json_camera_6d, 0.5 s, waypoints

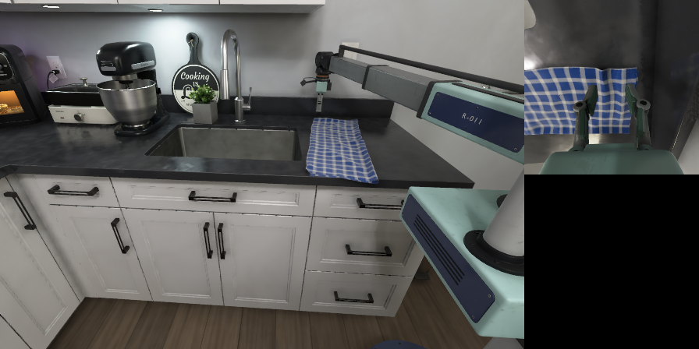R 295 -347 1270, -1 87 49, 22 -48 85, 47. Base. Camera 1314, 1 -87 -50
{"arm": {"position": [0.295, -0.347, 1.270], "rotation": [-0.975, -0.117, 0.190, 0.223, -0.481, 0.848], "gripper": 0.047}, "base": [0.000, 0.000, 0.000]}

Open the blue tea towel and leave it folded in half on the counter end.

{"arm": {"position": [0.295, -0.354, 1.251], "rotation": [-0.975, -0.116, 0.191, 0.223, -0.480, 0.849], "gripper": 0.047}, "base": [0.000, 0.000, 0.000]}
